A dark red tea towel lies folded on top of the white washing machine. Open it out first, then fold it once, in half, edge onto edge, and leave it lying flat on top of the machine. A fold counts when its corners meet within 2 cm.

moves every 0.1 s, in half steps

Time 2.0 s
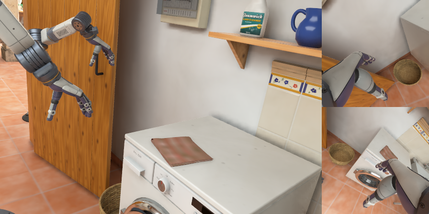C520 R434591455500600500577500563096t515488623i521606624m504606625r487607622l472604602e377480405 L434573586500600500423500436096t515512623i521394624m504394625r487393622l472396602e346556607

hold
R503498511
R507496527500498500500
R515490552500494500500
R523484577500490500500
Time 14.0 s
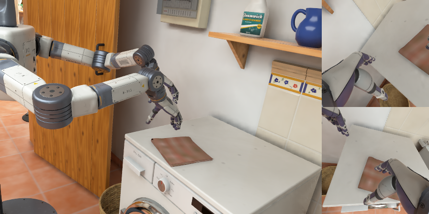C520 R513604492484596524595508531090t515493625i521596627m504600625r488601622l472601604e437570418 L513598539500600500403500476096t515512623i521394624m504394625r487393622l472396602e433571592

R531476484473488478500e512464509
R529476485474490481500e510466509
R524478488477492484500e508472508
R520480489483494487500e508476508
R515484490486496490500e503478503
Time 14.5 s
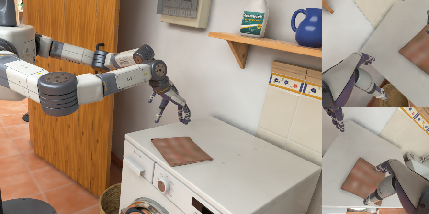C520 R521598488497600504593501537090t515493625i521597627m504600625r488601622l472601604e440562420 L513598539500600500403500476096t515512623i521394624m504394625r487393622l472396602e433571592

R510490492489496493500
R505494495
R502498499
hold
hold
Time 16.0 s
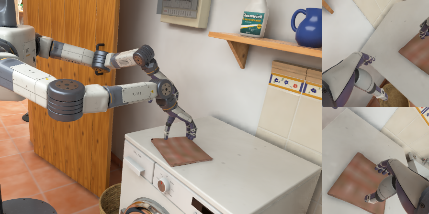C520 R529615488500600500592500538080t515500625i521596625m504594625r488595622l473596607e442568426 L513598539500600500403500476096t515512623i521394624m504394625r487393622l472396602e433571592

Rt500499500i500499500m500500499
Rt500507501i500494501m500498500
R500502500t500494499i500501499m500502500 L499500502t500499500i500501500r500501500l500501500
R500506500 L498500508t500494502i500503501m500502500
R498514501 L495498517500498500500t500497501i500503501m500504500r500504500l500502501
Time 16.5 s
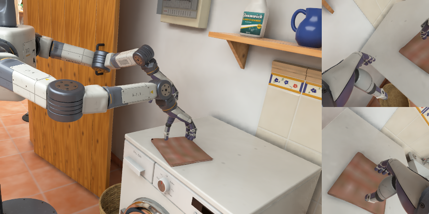C520 R529616488501600500592500538078t515500625i521594625m504594625r488595622l473596607e442568426 L513598540500600500403500476096t515509624i521396625m504395625r488394622l472397602e433572592

R496526501 L494496529
R494536500 L493494542500496500500t500497500i500505500m500505500r500505500l500502502
R494538500501500502500e498510499 L490494551500496500500t500495501i500503501m500501500r500504500l500503502
R496534501 L488494553500496500500t500482503i500509502m500504501r500506500l500505503
R498526501 L488494551500496500500t500497500i500502500m500501500
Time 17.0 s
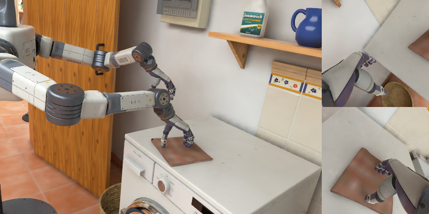C520 R528624488499600500592500538080t515499625i521594625m504594625r488595622l473596607e442571426 L510596552500600500404500473081t515498626i521404627m504400626r488402622l472401605e431573601

R498518501 L491494547500496500500t500487501i500507500m500505500r500504500l500504502
R500512500 L494494538500496500500t500505498i500498498
R500508500 L496496524t500504499i500499499m500500499
L497498510t500489500i500506501m500505500
Lt500502499i500501500m500501500
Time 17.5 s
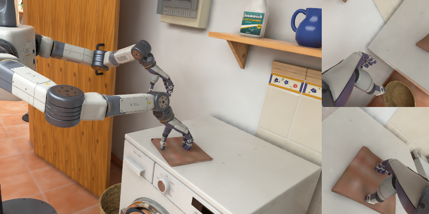C520 R527626488500600500592500538080t515499625i521594625m504594625r488595622l473596607e441572426 L509595559500600500404500471072t515493626i521408626m504405625r488405622l472404607e428573607

L500502500t500488500i500507500m500505500
Lt500509499i500497499m499500500
Lm499500500
Rm500501500 Lm500499500
R500504500
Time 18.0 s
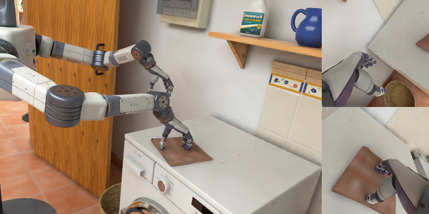C520 R527626488500600500592500538080t515499625i521594625m504594625r488595622l473596607e441572426 L509595559500600500404500471079t515500625i521406625m504406625r488405622l472404607e428574607

R500508500
hold
hold
hold
hold
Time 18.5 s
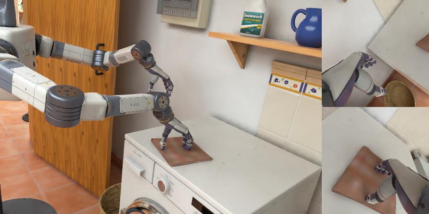C520 R527626488500600500592500538080t515499624i521594625m504594625r488595622l473596607e441572426 L509595559500600500404500471079t515501625i521406625m504406625r488405622l472404607e428573607

R501504502500502500500
R503502513500506500500t501501499
R505502526500512500500
R508502539500520500500t501501500m500501501
R510502548500524500500
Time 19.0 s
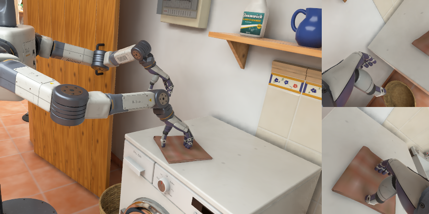C520 R528626493500600500595500530080t515499624i521594625m504595625r488595622l473596607e443572430 L509595559500600500404500471079t515501625i521406625m504406625r488405622l472404607e428574607

R511502553500526500500
R511502551500526500500
R511502551500524500500m501500500
R510502546500522500500e518494555
R509502538500518500500
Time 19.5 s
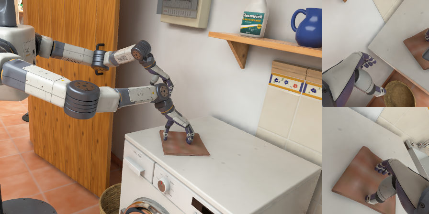C520 R531626506500600500600500509080t515499624i521594625m504594626r488595622l473596607e448572443 L509595559500600500404500471079t515501625i521406625m504406625r488405622l472404607e428573607

R506502524500512500500
R503498511500506500500
R502492501t501501501r500499500
R501482490500498500500m500499500
R502474478500492500500i500499500m500501499r500497500l500497501
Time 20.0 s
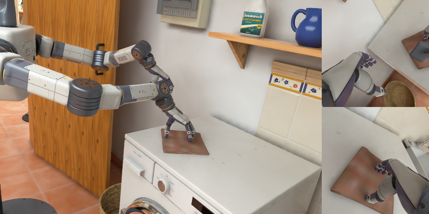C520 R532624508500600500600500504079t515500625i521594625m505594626r488594622l473596607e449571447 L509595559500600500404500471079t515501625i521406625m504406625r488405622l472404607e428574607

R504468455500486500500t500508501i500495501m500499500r500494500l500495502
R505468437500480500500t499502499i500497500m500497500r500497500l500499501 L501500498r500502500l500501500
R504468422500478500500l500500501 L506502493t500494500i500503500m500502500
R505468421502476501500t500502500i500496500r500499500l500499500 L512506487502498501500t500497500m500504500r500504500l500503501
R505468419502476501500t501520499i500487500m500493499r500499500e477482440 L523512475t500499500i500501500m500501500
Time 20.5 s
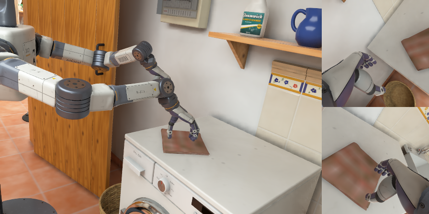C520 R533615490500600500597500523070t515505625i521589625m505591625r488590622l473592608e445568433 L511596557500600500405500470073t515497625i521409625m504408625r488408622l472407607e429573605

R505468421500476500500t500505500i500497500m499499500r500498500l500498501 L532518465500498500500t500487500i500508500m500505500r500505500l501504502
R505468421500476500500t500515499i500493500m500495500 L538520460t500497500i500504500
R505472427500478500500t499491500i500505500m500499500r500498500 L540520459500498500500t500498499i500504500m500505500r500505500l500505501
R504478441500482500500m500499500 L540520459500496500500t500500499i500501500m500501500r500504500
R502484461500488500500t500490500 L540520459t500488499i500507500m500503500r500506500l500505500
